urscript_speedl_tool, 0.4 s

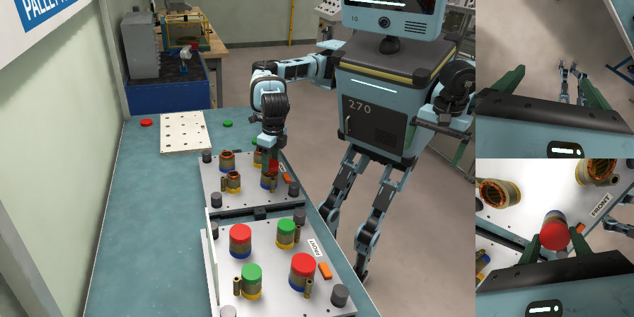R 104 588 864, -1 100 0, 55 0 83, 55. L 519 462 728, 0 100 0, -68 0 73, 110. Base. Camera 1589, 0 55 84, 100 0 0

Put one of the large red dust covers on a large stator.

speedl(in_tool([0.001, 0.001, 0.022, 0.00, 0.00, 0.00]), a=5) # right
rq_move(149) # right
speedl(in_tool([0.000, 0.000, 0.000, 0.00, 0.00, 0.00]), a=5) # left
rq_move(0) # left
set_base([0.000, 0.000, 0.000])
